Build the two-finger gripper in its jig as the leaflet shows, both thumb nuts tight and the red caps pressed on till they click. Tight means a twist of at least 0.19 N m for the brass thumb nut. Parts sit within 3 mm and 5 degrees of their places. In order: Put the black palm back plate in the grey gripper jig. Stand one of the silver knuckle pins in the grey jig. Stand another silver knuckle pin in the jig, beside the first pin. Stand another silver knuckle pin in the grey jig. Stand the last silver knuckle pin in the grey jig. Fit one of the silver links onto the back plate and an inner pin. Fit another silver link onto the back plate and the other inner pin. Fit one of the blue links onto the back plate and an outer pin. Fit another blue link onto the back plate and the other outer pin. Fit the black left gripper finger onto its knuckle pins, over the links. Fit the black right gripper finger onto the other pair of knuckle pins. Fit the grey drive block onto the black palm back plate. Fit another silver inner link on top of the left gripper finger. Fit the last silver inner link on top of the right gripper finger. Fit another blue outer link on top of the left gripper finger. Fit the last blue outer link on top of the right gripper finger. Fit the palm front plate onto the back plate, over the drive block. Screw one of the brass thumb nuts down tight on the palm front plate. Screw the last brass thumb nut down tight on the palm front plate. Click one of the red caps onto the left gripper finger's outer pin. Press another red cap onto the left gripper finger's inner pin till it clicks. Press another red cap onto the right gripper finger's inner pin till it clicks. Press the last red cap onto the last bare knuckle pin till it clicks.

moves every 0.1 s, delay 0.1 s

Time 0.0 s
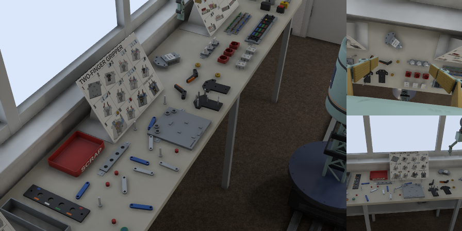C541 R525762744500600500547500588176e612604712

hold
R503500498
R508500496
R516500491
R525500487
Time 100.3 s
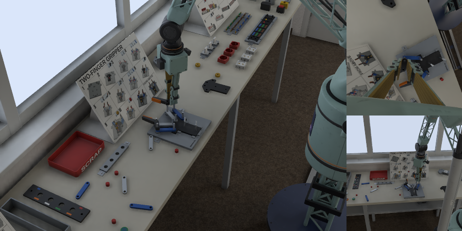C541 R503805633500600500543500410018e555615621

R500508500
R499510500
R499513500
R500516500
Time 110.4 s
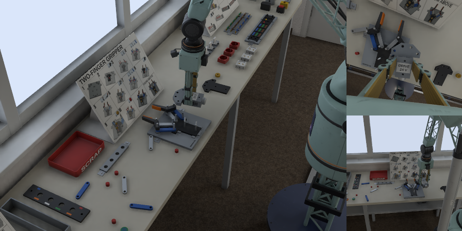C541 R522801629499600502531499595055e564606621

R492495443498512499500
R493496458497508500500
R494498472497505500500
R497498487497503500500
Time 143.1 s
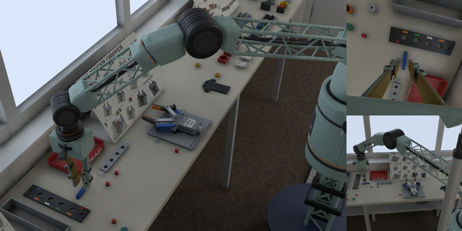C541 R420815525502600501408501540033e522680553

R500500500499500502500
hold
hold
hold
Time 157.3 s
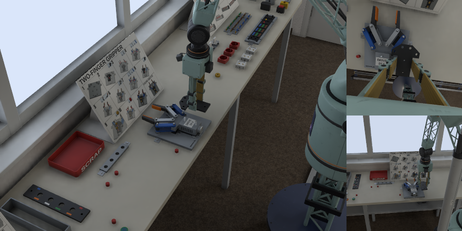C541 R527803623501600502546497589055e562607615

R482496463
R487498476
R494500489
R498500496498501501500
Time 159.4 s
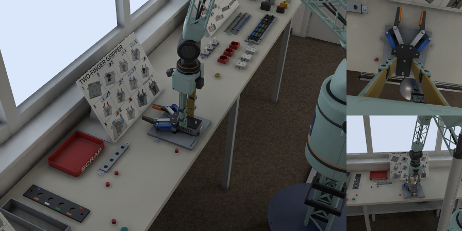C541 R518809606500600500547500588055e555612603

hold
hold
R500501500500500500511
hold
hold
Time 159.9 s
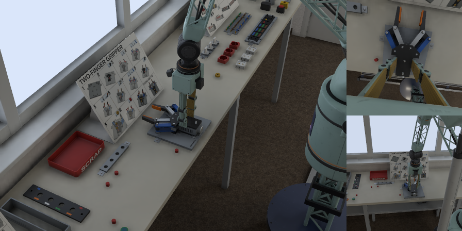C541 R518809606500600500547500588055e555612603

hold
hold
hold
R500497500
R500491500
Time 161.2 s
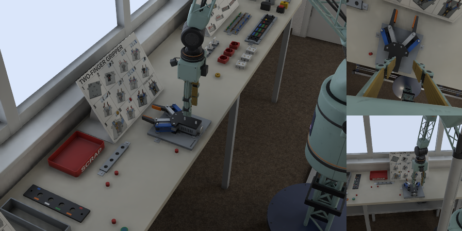C541 R523802619500600500532500595063e562606613

R526508565501478500500
R526509565502478499500
R526509565502477499500
R527509565502477499500
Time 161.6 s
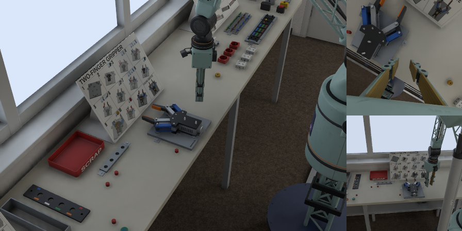C541 R534806644499600498501502600042e566608634

R527509566502478500500
R527508565502478500500
R526509565503477499500
R526509565503477499500
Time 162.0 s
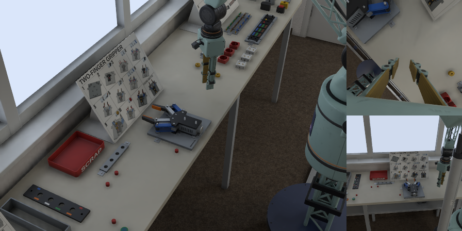C541 R545809671499600498469502595042e573611656

R525509561503479499500
R523507555502482499500
R517505543502485499500
R512504530503490499500
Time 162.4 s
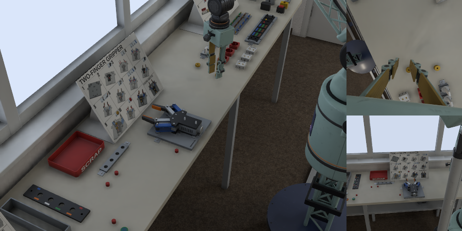C541 R555812695499600498441501581042e582615674

R507502516503495499500
R503501506
R500500502
hold
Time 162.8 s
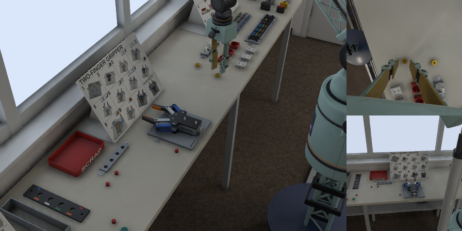C541 R559814704500600499434501575042e585617679

R499500500501500500500
hold
hold
hold
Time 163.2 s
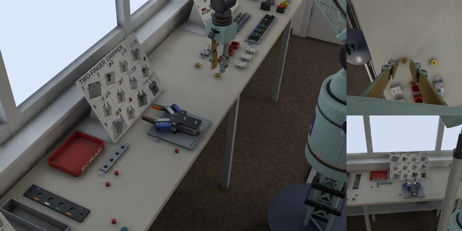C541 R558814704500600500434500575042e585617679

R501503500
R501508501
R501515501
R500519500
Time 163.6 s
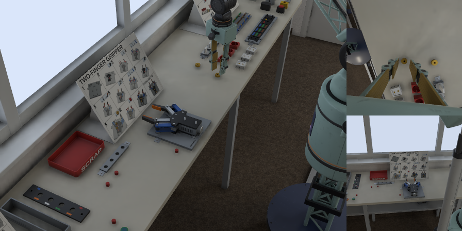C541 R559816704500600500434500575042e584618680

R500516500
R500510500
hold
hold
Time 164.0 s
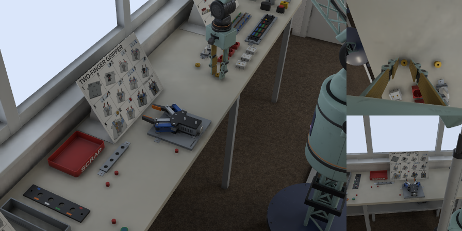C541 R559821704500600500434500575042e581623682

hold
R500500500500500500460
R500501500500500500460
R500500500500500500460
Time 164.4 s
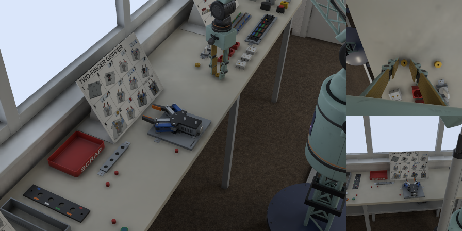C541 R559822704500600500434500575038e581623683

R500500500500500500468
hold
hold
hold
hold
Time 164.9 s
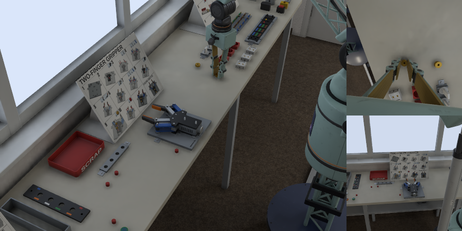C541 R559822704500600500434500575023e581623683

R500494500
R499487499500499500500
R497478494500496500500
R494475486500492500500
R488480470500484500500
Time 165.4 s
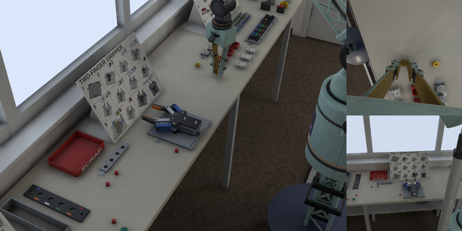C541 R558817703500600500432500573023e583619680

R481488456500476500500
R475493444499468499500
R473492437499464499500
R471491434499463500500
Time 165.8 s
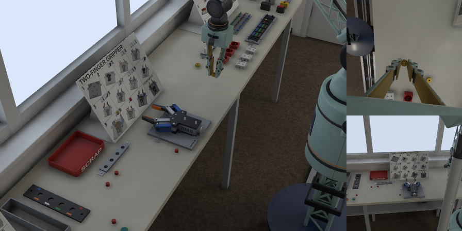C541 R551811687500600501413499548023e578613666

R471492433498463500500
R472492433497463500500
R472492433497463500500
R472492433498462500500
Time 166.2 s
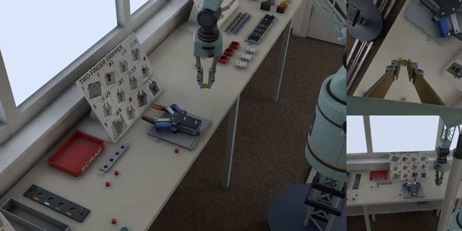C541 R539807660501600502400501497023e569609644

R471492433498462500500
R471492433497463500500
R471492434497464500500
R473493439497466501500
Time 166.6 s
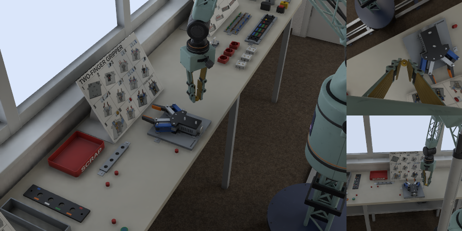C541 R527804633501600502416502446023e563607622

R477495445497469500500
R483496459497477500500
R488499473497485501500
R493500487497493501500
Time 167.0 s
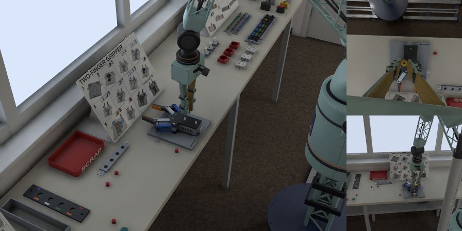C541 R518801611501600502446503416023e560607605

hold
hold
hold
R500500500500500500500
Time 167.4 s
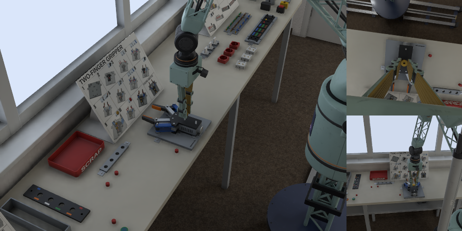C541 R516801607500600500452500412023e560607604

hold
hold
R499502500
R499504500
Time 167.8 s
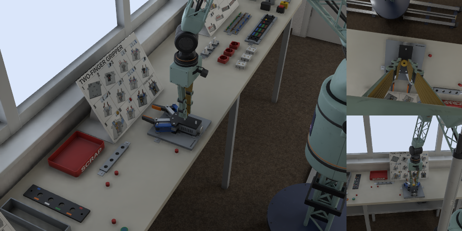C541 R516801607500600500452500412023e560607604

R499505500
R499505500
R500505500
R500505500
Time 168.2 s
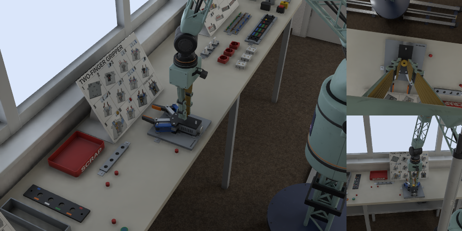C541 R515803607500600500452500412023e559609604

R500505500
R500506500
R500505500
hold
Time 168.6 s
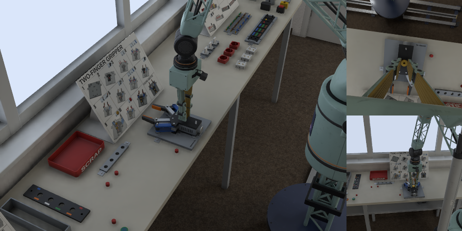C541 R515805607500600500452500412023e557611604

hold
R500502500500512500500
R500502500500525500500
R500501500500535500500
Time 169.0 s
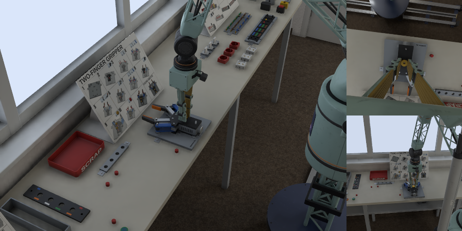C541 R515806607500600500447500415023e557611604

R500501500500539500500
R500501499500542500500
R500501499500542500500
R500501499500542500500
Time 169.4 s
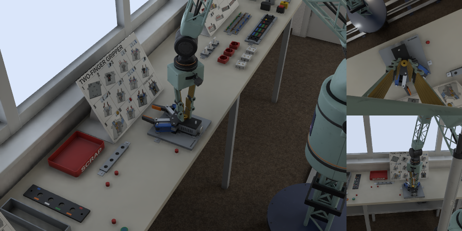C541 R516806608500600500411500455023e557611604

R500501500500542500500
R499501500500542500500
R499501499500542500500
R499501499500542500500
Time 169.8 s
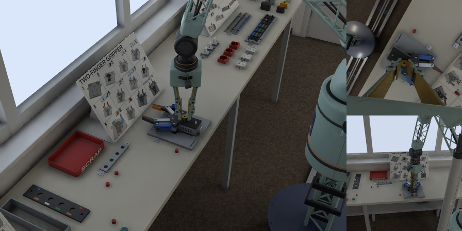C541 R516806608500600500401500513023e557611604

R499501499500542501500
R499501500500543501500
R499501500500543500500
R499501500500542500500
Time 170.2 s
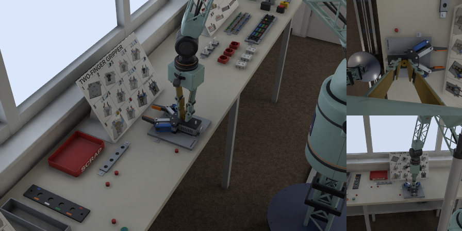C541 R516806607500600500426500568023e557611604

R498501500500542500500
R498501500500542501500
R498501500500542501500
R499501500500542501500
